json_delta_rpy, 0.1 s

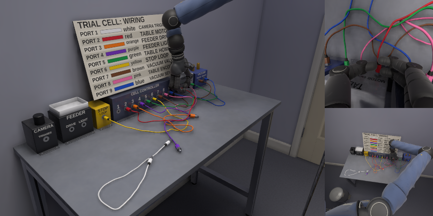R 676 -646 45, -11 -22 -97, 37 89 -25, 3, tips 0 -15 159, 15 6 161, -15 13 161. Camera 329 552 505, 33 -85 -41, -93 -36 0

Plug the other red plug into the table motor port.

{"arm": {"position": {"x": 2.4, "y": 0.0, "z": -0.5}, "grip": 0.00, "index": {"index_x": 0.0, "index_y": -1.6, "index_z": -0.2}, "middle": {"middle_x": 0.0, "middle_y": 0.0, "middle_z": -1.3}}}
